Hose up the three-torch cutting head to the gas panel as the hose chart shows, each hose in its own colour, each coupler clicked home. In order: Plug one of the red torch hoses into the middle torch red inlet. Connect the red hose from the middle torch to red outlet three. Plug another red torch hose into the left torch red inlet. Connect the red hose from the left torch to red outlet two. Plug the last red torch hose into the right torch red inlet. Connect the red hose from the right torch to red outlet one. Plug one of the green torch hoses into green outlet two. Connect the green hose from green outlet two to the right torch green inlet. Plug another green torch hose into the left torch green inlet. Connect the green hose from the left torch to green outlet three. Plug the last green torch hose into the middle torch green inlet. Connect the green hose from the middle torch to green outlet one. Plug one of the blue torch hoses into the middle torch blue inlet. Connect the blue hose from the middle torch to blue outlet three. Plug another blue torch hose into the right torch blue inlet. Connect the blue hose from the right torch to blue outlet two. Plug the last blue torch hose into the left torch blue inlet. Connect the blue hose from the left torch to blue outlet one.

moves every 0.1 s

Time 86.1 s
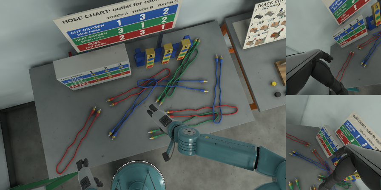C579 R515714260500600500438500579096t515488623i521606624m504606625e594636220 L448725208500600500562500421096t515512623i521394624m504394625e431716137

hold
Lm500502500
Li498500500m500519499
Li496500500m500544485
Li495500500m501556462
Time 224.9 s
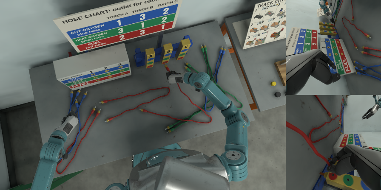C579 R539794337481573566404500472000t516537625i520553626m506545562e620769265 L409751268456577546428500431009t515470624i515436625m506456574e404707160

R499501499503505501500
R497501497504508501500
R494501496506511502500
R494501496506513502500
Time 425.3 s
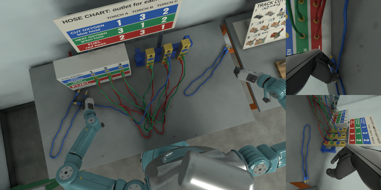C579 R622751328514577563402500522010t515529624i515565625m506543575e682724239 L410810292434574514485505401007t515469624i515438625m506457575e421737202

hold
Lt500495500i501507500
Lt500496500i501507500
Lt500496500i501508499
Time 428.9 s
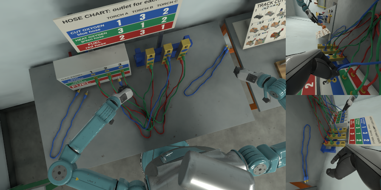C579 R622751328514577563402500522010t515529624i515565625m506543575e682724239 L475759307478576561406500465000t516461625i516444627m506455563e421716213

L505511525500510500500
L497510519500506500500
L496506513
L497504507
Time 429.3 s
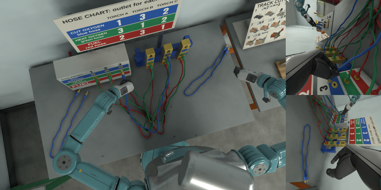C579 R622751328514577563402500522010t515529624i515565625m506543575e682724239 L475763315484577562403500475000t516461625i516444627m506455563e424717220

hold
hold
hold
hold
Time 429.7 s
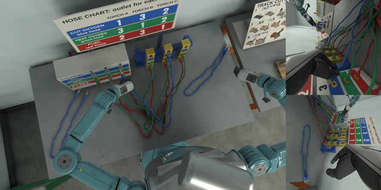C579 R622751328514577563402500522010t515529624i515565625m506543575e682724239 L475763316484576562403500475000t516461625i516444627m506455563e424718220

hold
hold
L500500500
hold
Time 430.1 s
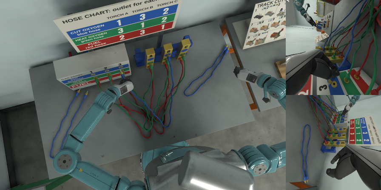C579 R622751328514577563402500522010t515529624i515565625m506543575e682724239 L475763316484576562403500475000t516461625i516444627m506455563e424718220

hold
hold
hold
hold
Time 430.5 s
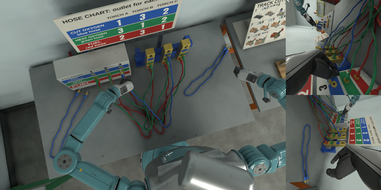C579 R622751328514577563402500522010t515529624i515565625m506543575e682724239 L475763316484576562403500475000t516461625i516444627m506455563e424718220

L499500501498501499500
L498500502495502498500
L498500504490503497500
L498499505486503496500
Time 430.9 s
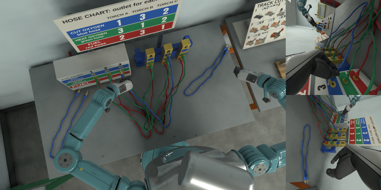C579 R622751328514577563402500522010t515529624i515565625m506543575e682724239 L474763316486580559403500477000t516461625i516444627m506455563e425718223

L498499505484504495500
L498499505484504495500
L498499505484504496500
L498499504485504497500e516496523
